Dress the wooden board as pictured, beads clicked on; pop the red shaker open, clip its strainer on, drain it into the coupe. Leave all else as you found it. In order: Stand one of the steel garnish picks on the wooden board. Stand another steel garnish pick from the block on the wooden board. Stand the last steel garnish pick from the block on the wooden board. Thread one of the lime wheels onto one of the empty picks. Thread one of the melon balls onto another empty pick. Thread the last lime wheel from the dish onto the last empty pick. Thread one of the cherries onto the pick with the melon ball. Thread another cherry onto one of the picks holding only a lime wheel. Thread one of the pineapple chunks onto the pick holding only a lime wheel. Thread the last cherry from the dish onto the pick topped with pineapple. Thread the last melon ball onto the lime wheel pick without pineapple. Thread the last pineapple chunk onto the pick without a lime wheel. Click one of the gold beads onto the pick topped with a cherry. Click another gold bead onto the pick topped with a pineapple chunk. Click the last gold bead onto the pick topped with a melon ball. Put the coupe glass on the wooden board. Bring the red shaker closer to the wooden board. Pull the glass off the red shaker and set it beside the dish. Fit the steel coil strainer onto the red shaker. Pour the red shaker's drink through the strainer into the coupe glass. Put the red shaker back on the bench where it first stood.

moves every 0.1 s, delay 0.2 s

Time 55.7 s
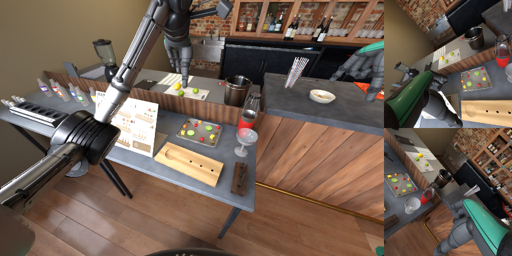C542 R606541338500600501501499600072t515488623i515605624m506544575r490539570l479539561e618554257 L493544362500600500499500400096t515512623i521394624m504394625r487393622l472396602e442554303 E500542

L485483483501501505500e465470503
L474487480502502505500e452469498
L461494482504505504500e440480489
L452497486505508502500e434487480
L448501489506510500500e433493471
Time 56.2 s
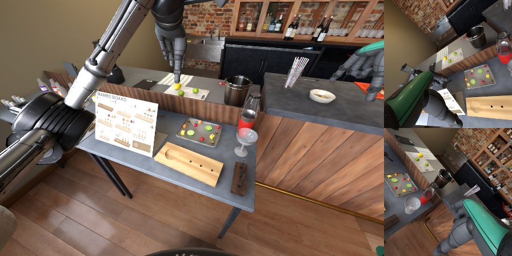C542 R606541338500600501501499600072t515488623i515606624m506544574r490540566l479539560e618553257 L486537356493600503497503400096t515512623i521394624m504394625r487393622l472396602e428543304 E500542

L446503492507510499500e437503464
L446503493508510498500e443510458
L447503493508511498500
L447501492508510499500
L447500491508509499500
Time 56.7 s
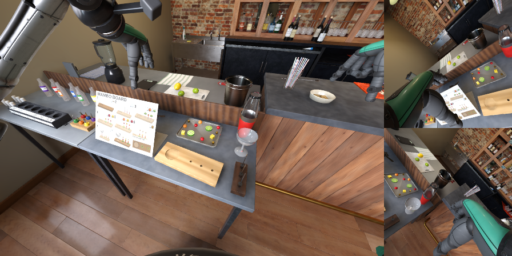C542 R606541338500600501501499600072t515488623i515606624m506544574r490540566l479539560e618553257 L460537351495598517481516403096t515512623i521394624m504394625r487393622l472396602e395542288 E500542

L448498488507508499500
L449495484506506499500
L452491480505504500500
L455487476504502500500
L459483472503500501500e495449427
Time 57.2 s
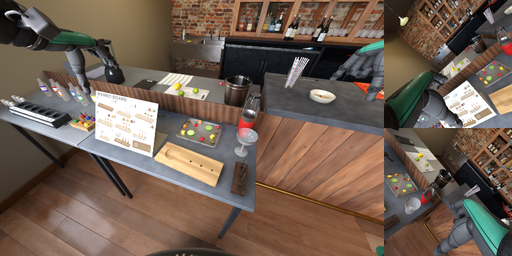C542 R606541338500600501501499600072t515488623i515606624m506544574r490540566l479539560e618553257 L429536345500595532465530411096t515512623i521394624m504394625r487393622l472396602e371538249 E500542

L462480469e505457434
L465477468501497501500
L467477467500496502500
L469477465499496503500
L470478465498495503500
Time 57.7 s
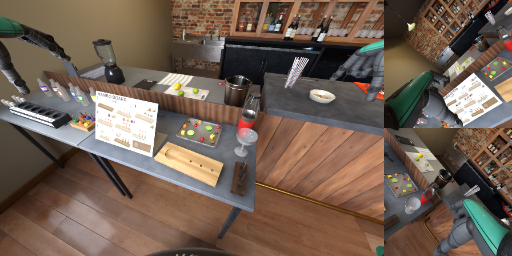C542 R606541338500600501501499600072t515488623i515606624m506544574r490540566l479539560e618553257 L410527332498593537465534412096t515512623i521394624m504394625r487393622l472396602e371520221 E500542

L472480466498495502500
L477484470499496502500
L483491478
L490497487499499502500
hold
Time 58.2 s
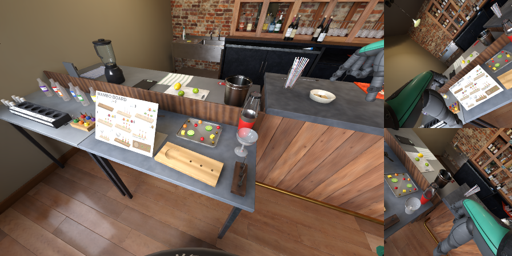C542 R606541338500600501501499600072t515488623i515606624m506544574r490540566l479539560e618553257 L395516314491593536471532410096t515512623i521394624m504394625r487393622l472396602e377518202 E500542

L499501500
hold
hold
B501501499
B502506496
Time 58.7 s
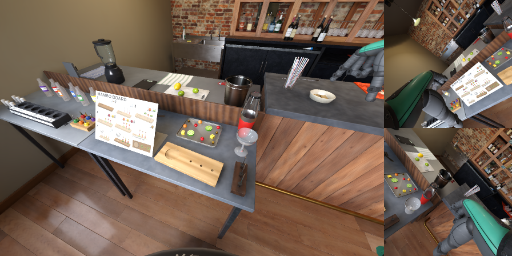C542 R606541338500600501501499600072t515488623i515606624m506544574r490540566l479539560e618553257 L392516310489593535471531409096t515512623i521394624m504394625r487393622l472396602e378519200 E500542

B505513491
B509521486
L494502503500500499500 B513528481
B516534476
B518540471
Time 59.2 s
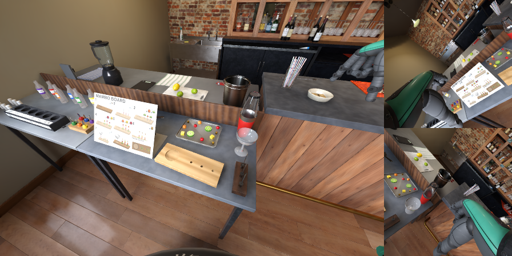C542 R606541338499600501501499600072t515488623i515606624m506544574r490540566l479539560e615553258 L392515311489593535471531409096t515512623i521394624m504394625r487393622l472396602e374519202 E500542

B521546467
B524551464
B526555461
B527559458
B529562456
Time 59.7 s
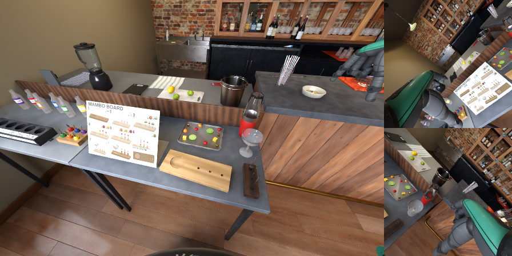C542 R606541338500600501501499600072t515488623i515606624m506544574r490540566l479539560e618553258 L392515311489593535472531409096t515512623i521394624m504394625r487393622l472396602e377519201 E500542

B530564454
B531566453
B531566453
B531565454
B530563455
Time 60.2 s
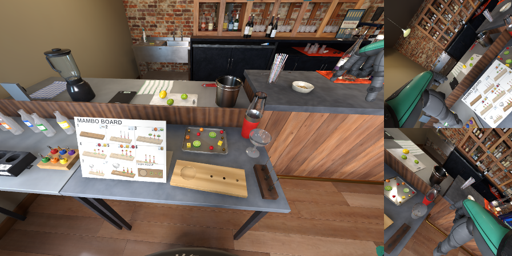C542 R606541338500600501501499600072t515488623i515606624m506544574r490540566l479539560e618553257 L392516311489593535472531409096t515512623i521394624m504394625r487393622l472396602e378519200 E500542

B529562456
B528559458
B526555461
B523550464
B521546468
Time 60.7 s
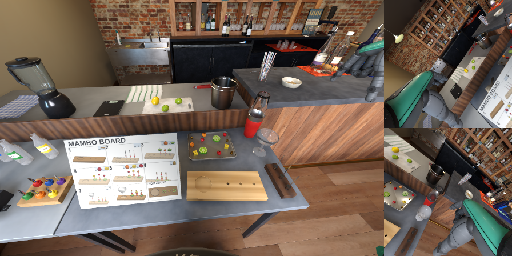C542 R606541338500600501501499600072t515488623i515606624m506544574r490540566l479539560e616553257 L392516311490593535472531409096t515512623i521394624m504394625r487393622l472396602e375519203 E500542

B518540472
B515534476
B512527481
B509520486
B505512491
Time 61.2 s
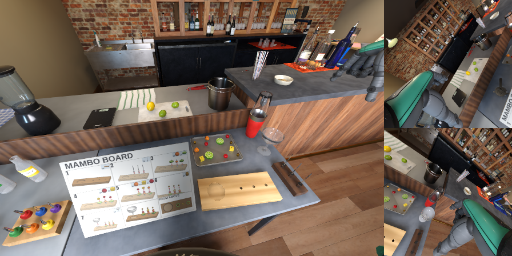C542 R606541338500600501501499600072t515488623i515606624m506544574r490540566l479539560e618553257 L392516311490593535472531409096t515512623i521394624m504394625r487393622l472396602e377519201 E500542

hold
hold
hold
hold
hold
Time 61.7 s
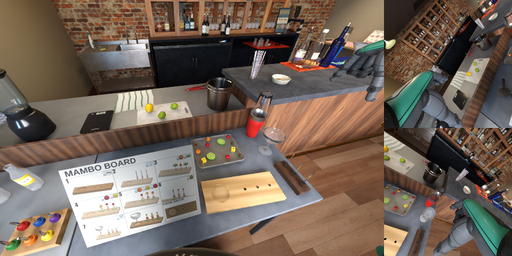C542 R606541338500600501501499600072t515488623i515606624m506544574r490540566l479539560e619553257 L392516311490593535472531409096t515512623i521394624m504394625r487393622l472396602e378519200 E500542

L497501501
hold
hold
hold
hold
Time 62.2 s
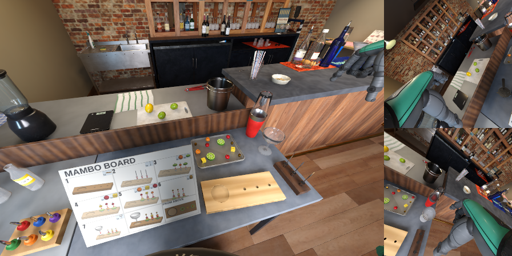C542 R606541338500600501501499600072t515488623i515606624m506544574r490540566l479539560e619553257 L392516311490593535472531409096t515512623i521394624m504394625r487393622l472396602e378519200 E500542

R500504500e500503500 L500503500e498507502
R499510500e501509499 L499510501e497516504
R499518501e501517499 L499519501e497524505
R500524501e501523499 L500524500e497529504
R500527500e501525498 L500527500e499528501
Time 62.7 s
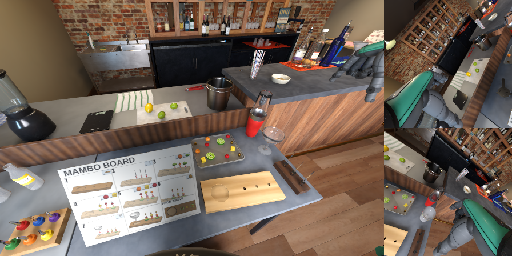C542 R606541338500600501501499600072t515488623i515606624m506544574r490540566l479539560e619555256 L392516311489593535472531409096t515512623i521394624m504394625r487393622l472396602e377522201 E500542

R500526499e501524498 L501526500e500526501
R500523500e501522500 L501522500e499525502
R500519500e501520501 L500519500e499523503
R500518500e501519501 L499519501e499522503
R500520500e501520500 L499520500e500522502
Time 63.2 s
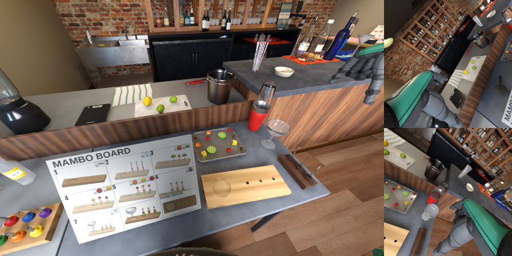C542 R606543337500600501501499600072t515488623i515606624m506544574r490540566l479539560e619554255 L392518310490593535472531409096t515512623i521394624m504394625r487393622l472396602e377522200 E500542

R500519500e501519501 L500519500e500521502
R500519500e501519501 L500519500e500521502
R500517500e501518501 L500517500e500521502
R500516500e502517501 L500516499e500521503
R500510499e502514503 L500511499e499520505
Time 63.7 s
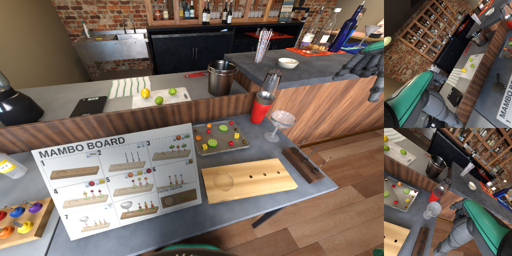C543 R606542335500600501501499600072t515488623i515606624m506544574r490540566l479539560e619554253 L392517308490593535472531409096t515512623i521394624m504394625r487393622l472396602e377524199 E500542

L500504499e499512504
hold
hold
hold
hold
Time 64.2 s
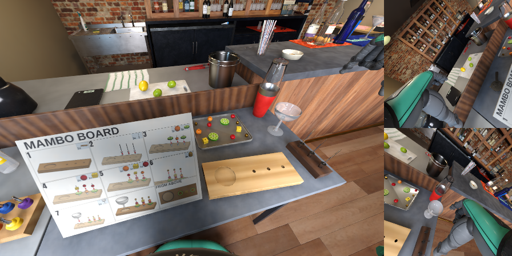C544 R606539333500600501501499600072t515488623i515606624m506544574r490540566l479539560e620551252 L392513305489593535472531409096t515512623i521394624m504394625r487393622l472396602e377523199 E500542

R500495501500498500500t500503501i500498501e503491497
R501489501500497501500t500508501i500492501e505484496
R502490501499496502500t500511501i500488501e503488499
R502497501499495503500t500511500i500489500e500497502
R503503502500494503500t500512500i500493499
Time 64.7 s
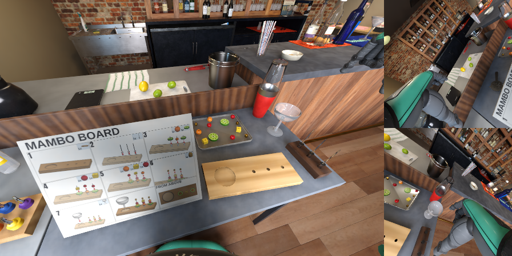C544 R606537334499600501499499600066t515491624i515602625m506544574r490540566l479539560e621548251 L392514306490593535472531409096t515512623i521394624m504394625r487393622l472396602e377523199 E500542

R504508503500494502500t500512500i500492499
R504515504499493503500t500514500i500488500
R505521505499490504500t500512500i500488500
R506530506498487505500t500511500i500488500
R508535506498485506500t500509500i500489500
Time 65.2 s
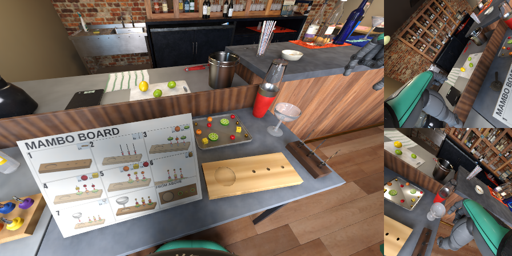C544 R608539335495600499488500599038t515510624i515584625m506544574r490540566l479539560e621548251 L392514306490593535472531409096t515512623i521394624m504394625r487393622l472396602e377523199 E500542

R508536507498484507500t500507500i500495500
R508536507499484507500t500502500i500496500
R508536507499484506500t500498500i500499500
R508537507498483506500t500506499i500491499m500500499r500500499l500500499
R507538508498483506500t500502500i499499500m501500500r499500500l500499500
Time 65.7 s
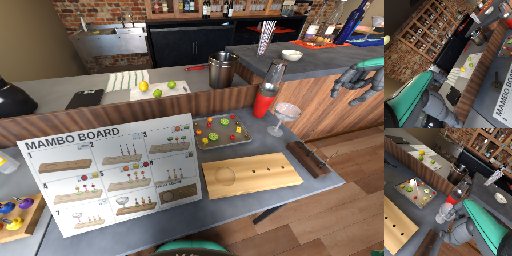C544 R612559338483598493459500591019t515523624i516571625m506543574r490540566l479539560e618557253 L392514306490593535472531409096t515512623i521394624m504394625r487393622l472396602e376523199 E500542

R508540507498484506500t500507499i500494499
R507541506498486506500t500499500i500503500m500500501
R505540505499489505500i500502500
R503532503500493502500r501500500
R501521501500496500500
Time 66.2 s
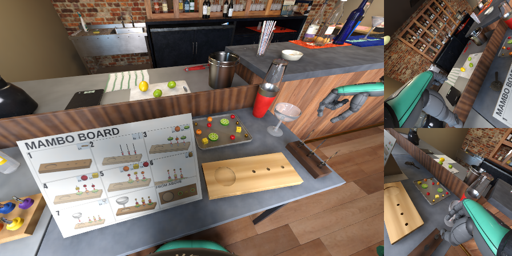C544 R615577341476596484436497577012t515528624i516565625m507543574r490540566l479539560e613560261 L392514306490593535472531409096t515512623i521394624m504394625r487393622l472396602e377523199 E500542

R500510500l500501500
R500503500500500500500
hold
hold
R502507498
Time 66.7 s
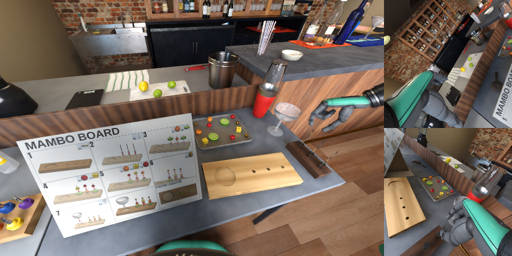C544 R616588342475595482431496572016t515525624i515568625m506543575r491540566l478539560e611561263 L392514306490593535472531409096t515512623i521394624m504394625r487393622l472396602e377523199 E500542

R504516497
R504526497
R502534499
R500535500
R500531500
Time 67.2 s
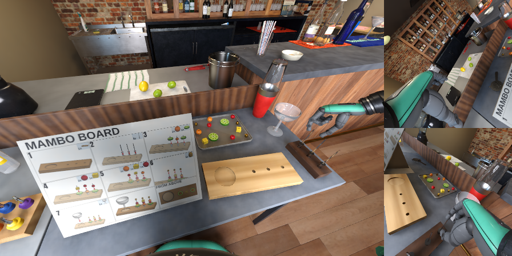C544 R617598341475595482431496572016t515525624i515568625m506543575r491540566l478539560e610564262 L392514306490593535472531409096t515512623i521394624m504394625r487393622l472396602e377523199 E500542

R500523500
R500517499
R500514500
R500514500
R500513500
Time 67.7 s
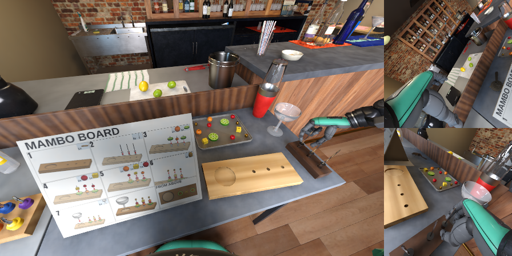C544 R617609341475595481431496572016t515525624i515568625m506543575r491540566l478539560e609567262 L392514306490593535472531409096t515512623i521394624m504394625r487393622l472396602e377523199 E500542

R500511500
R500506500
hold
R500500500
hold
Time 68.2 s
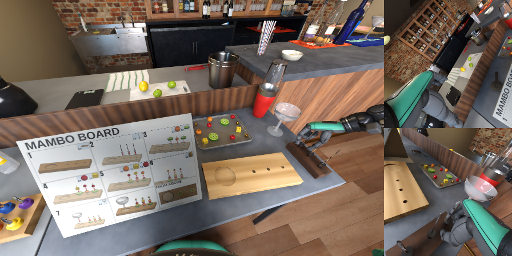C544 R617615341475595482431496572016t515525624i515569625m506543575r491540566l478539560e608569263 L392514306490593535472531409096t515512623i521394624m504394625r487393622l472396602e377523199 E500542

hold
R500501500
R500502500
hold
hold
R500500500
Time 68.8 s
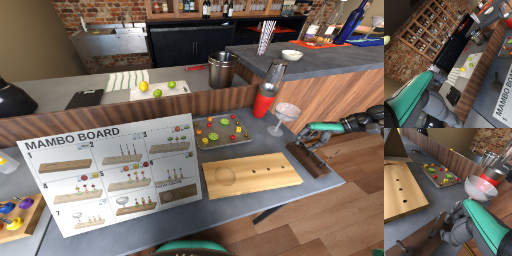C544 R617615341475595482431496572016t515525624i515569625m506543575r491540566l478539560e607569263 L392514306490593535472531409096t515512623i521394624m504394625r487393622l472396602e377523199 E500542

hold
hold
R500501500
R500502500
R500502500
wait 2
R500502500
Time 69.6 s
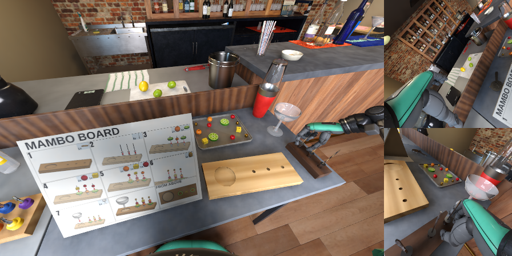C544 R617616341475595482431496572016t515525624i515569625m506543575r491540566l478539560e607569263 L392514306490593535472531409096t515512623i521394624m504394625r487393622l472396602e377523199 E500542

R500503500
Rt499499501
Rt499499501
hold
hold
R500501500
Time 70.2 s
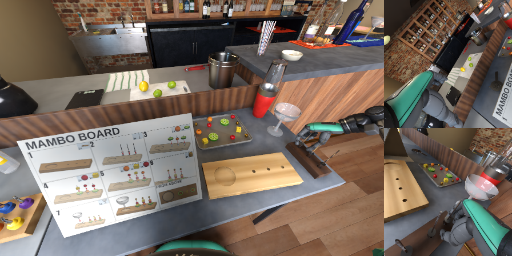C544 R617616342476595482431496572016t515525624i515569625m506543575r491540566l478539560e607569264 L392514306490593535472531409096t515512623i521394624m504394625r487393622l472396602e377523199 E500542

R499499500t499498500
R497498502
R496498503
Rt500501500
R499499501
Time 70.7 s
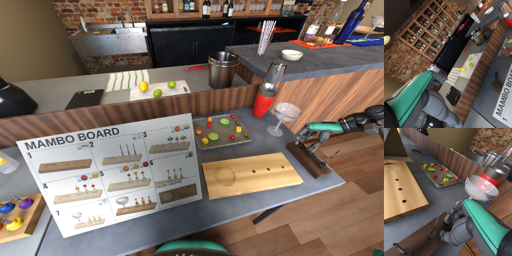C544 R616616342476595482431496572017t515524625i515569625m506543575r491540566l478539560e607569263 L392514306489593535472531409096t515512623i521394624m504394625r487393622l472396602e376523199 E500542

hold
hold
Rt500504500i499499500
Rt500506500i500496500
Rt500506500
Rt500505500i500496500
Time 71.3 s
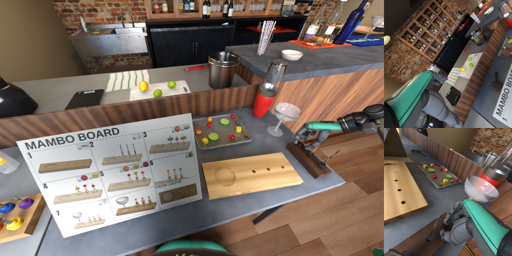C544 R616615342475595482431496572013t515528625i515568625m506543575r491540566l478539560e607569264 L392514306490593535472531409096t515512623i521394624m504394625r487393622l472396602e377523199 E500542

Rt500505500i500496500
Rt500505500i500496500
Rt500505500i500496500
R500500500t500505500i500496500
Rt500505500i501495500
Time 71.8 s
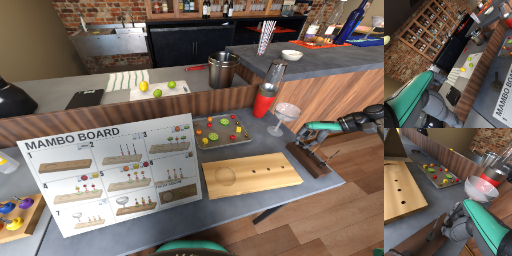C544 R616615342475595482431496572003t515535625i515562625m506543575r491540566l478539560e607569264 L392514306490593535472531409096t515512623i521394624m504394625r487393622l472396602e377523199 E500542

Rt500503499i500497499m500500499
Rt500507497i501493497m500500497r499500498l500500498
Rt501510496i502491496r500500497l501500497
Ri501491497m500500497r500500497
Rm500500497r500500497l501501497
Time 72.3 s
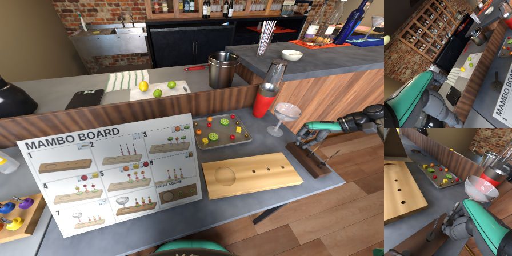C544 R616615342475595482431496572000t515537624i516560625m506544572r490540564l479539558e607569264 L392514306490593535472531409096t515512623i521394624m504394625r487393622l472396602e377523199 E500542

Ri501491498m500500497r500500497
Rm500500497r500500497l500500498
Rm500500497r500500497l500500498
R500498500
R500490500m500500497r500501497l500501498
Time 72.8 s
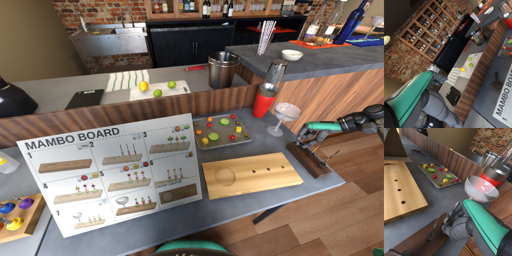C544 R616615342475595482431496572000t515538624i516560625m506544568r490540560l479540555e607569264 L392514306490593535472531409096t515512623i521394624m504394625r487393622l472396602e377523199 E500542

R500481500
R500474500m500500497l500501498
R499468499r499501499
R497459499500499500500
R495452498500497500500m500501499r499501499
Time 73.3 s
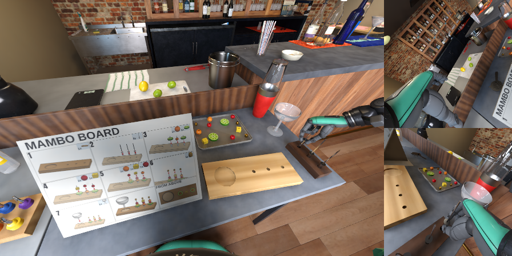C544 R616607342476595482431496572000t515538624i516560625m507544564r490541557l478541552e608567263 L392514306490593535472531409096t515512623i521394624m504394625r487393622l472396602e377523199 E500542

R491454496500496500500
R486463494499495501500
R478479490499493501500r500502499e504499494
R471492487500492500500e507502486
R462505482500492500500e508507477
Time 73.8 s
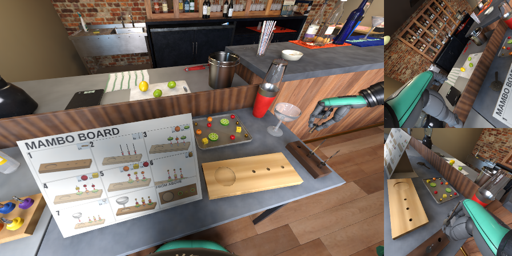C544 R609585340477595480425496566000t515538624i516560625m507545563r490542556l478542551e611563262 L392514306490593535472531409096t515512623i521394624m504394625r487393622l472396602e377523199 E500542

R456512478500493501500e506512474
R452516475499494501500
R452517475499496501500
R452518476500495501500
R452518476500494501500
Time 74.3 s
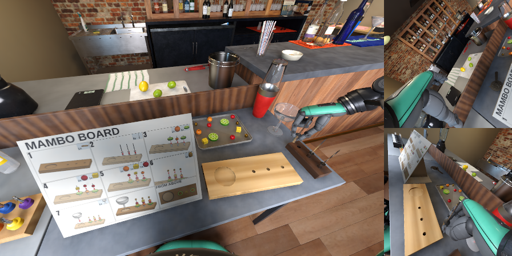C544 R589590330480595477418497557000t515538624i516560625m507545563r490543556l478542551e614568251 L392514306490593535472531409096t515512623i521394624m504394625r487393622l472396602e376523199 E500542

R452519477500494501500
R454521478500493501500
R461524481500494501500
R471526486500495500500
R484525492499497500500
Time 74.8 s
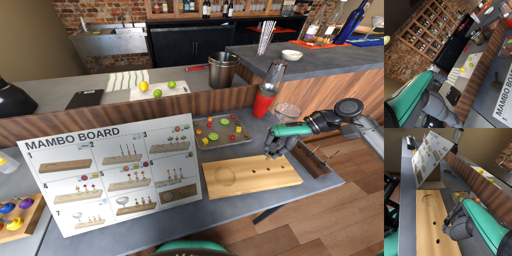C544 R562601317482595475412496547000t515538624i516560625m507545563r490543556l478542551e611577241 L392514306490593535472531409096t515512623i521394624m504394625r487393622l472396602e377523199 E500542

R494520497
R499511499
R500504500
R500500500
hold
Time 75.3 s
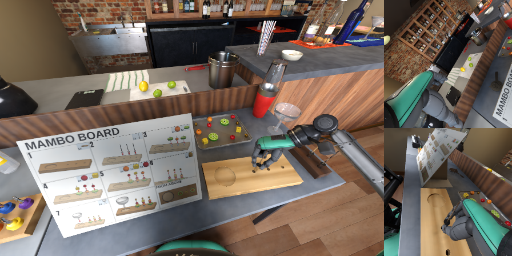C544 R558610314483595474411496545000t515538624i516560625m507545563r490543556l478542551e609580239 L392514306490593535472531409096t515512623i521394624m504394625r487393622l472396602e376523199 E500542

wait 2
R500501499504499499500
R499503498507499498500
R499504497509500497500
R499504497510500497500
R499505498507500498500
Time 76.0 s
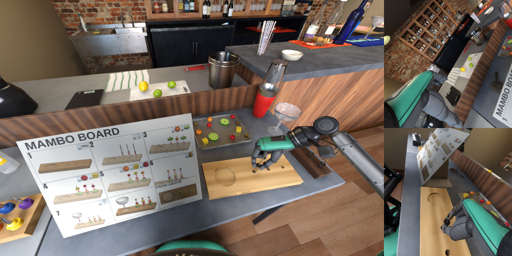C544 R557611314485597480410495544000t515538624i516560625m507545563r490543556l478542551e609580236 L392514306490593535472531409096t515512623i521394624m504394625r487393622l472396602e377523199 E500542

R499505499503500499500
R499504499
R499503498
R500502499498500501500
R501502501496500502500
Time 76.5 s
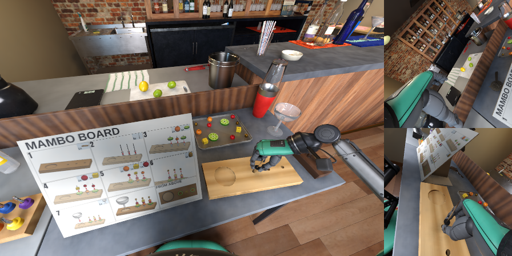C544 R557613314488599488410494543000t515538624i516560625m507545563r490543556l478542551e609580233 L392514306490593535472531409096t515512623i521394624m504394625r487393622l472396602e377523199 E500542

R502502503493500503500
R502502505490500504500
R502504504491500504500
R502505503493500503500
hold
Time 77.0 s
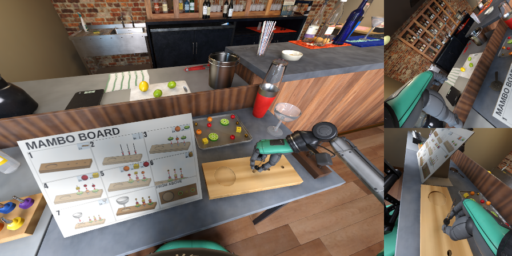C544 R557613314484597480410494544000t515538624i516560625m507545563r490543556l478542551e609580237 L392514306490593535472531409096t515512623i521394624m504394625r487393622l472396602e377523199 E500542

R501502500498500501500t500507498i501490497
hold
hold
R501497500
R501493500
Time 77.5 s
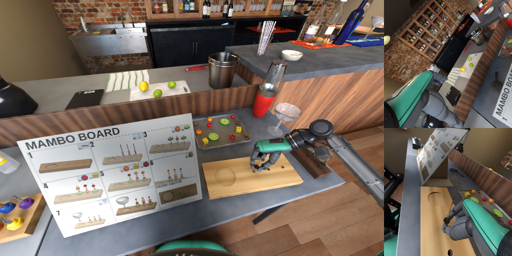C544 R558614315480594473410494544000t516539624i516560625m507545563r490543556l478542551e608581239 L392514306490593535472531409096t515512623i521394624m504394625r487393622l472396602e377523199 E500542

R500491501
R500491500
R500494500
hold
hold
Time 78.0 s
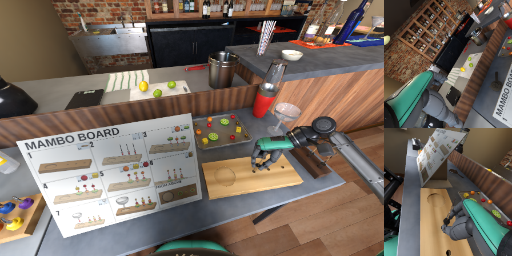C544 R558611315481594473410494544000t516538624i516560625m507545563r490543556l478542551e608580239 L392514306490593535472531409096t515512623i521394624m504394625r487393622l472396602e376523199 E500542

hold
R500502499503500499500
R499504498505500498500
R499506498506500499500
R500506499505500499500
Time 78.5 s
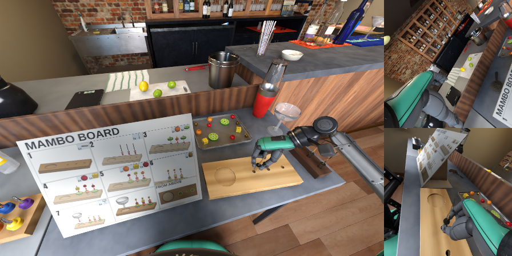C544 R558611315482595476410494544000t516538624i516560625m507545563r490543556l478542551e608580239 L392514306490593535472531409096t515512623i521394624m504394625r487393622l472396602e377523199 E500542

R500506500
R500505500501500500500 L500500500
R499503498
R499502497
R500502499497500501500
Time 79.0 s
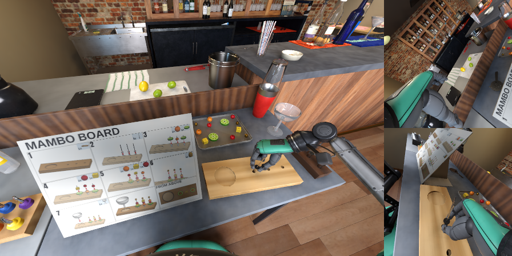C544 R557614315482597481410492544000t516538624i516560625m507545563r490543556l478542551e608581236 L392514306490593535472531409096t515512623i521394624m504394625r487393622l472396602e377523199 E500542

R501502502494500503500
R502502504492500504500
R503503504491500504500
R502503503492500503500
R501503502494500502500
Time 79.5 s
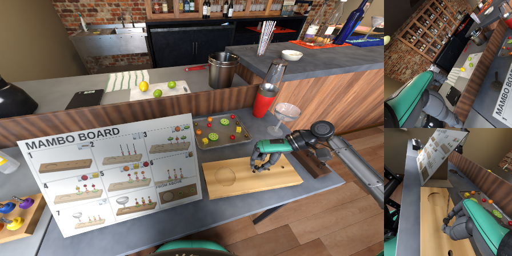C544 R557614315478594473411492544000t516538624i516560625m507545563r490543556l478542551e608581238 L392514306490593535472531409096t515512623i521394624m504394625r487393622l472396602e377523199 E500542

R501503501
hold
R501503500499500500500
hold
hold
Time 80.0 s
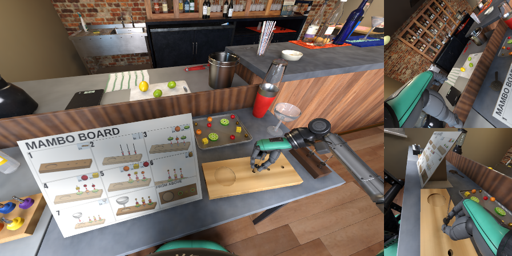C544 R558614315476591467411492545000t516538624i516560625m507545563r490543556l478542551e607582242 L392514306490593535472531409096t515512623i521394624m504394625r487393622l472396602e377523199 E500542

R500500499
R500498499t499507498i502490497
R500497499
R500496499
hold
